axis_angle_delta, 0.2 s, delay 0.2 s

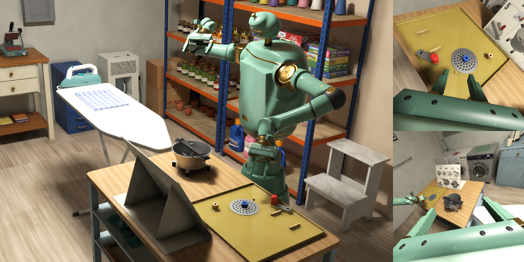R 411 -90 453, 58 67 -46, 73 -68 -7, 110. L 389 561 106, 44 52 -73, 80 -60 6, 44. Base. Camera 1264 1940 967, -37 -84 -39, -92 38 4

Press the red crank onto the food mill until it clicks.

right position: 0.0 0.0 0.0; rotation: -0.68 -0.04 -0.73 0.1
left position: -3.6 7.1 -1.7; rotation: 0.51 -0.18 -0.84 12.5
base: 0.0 0.0 0.0
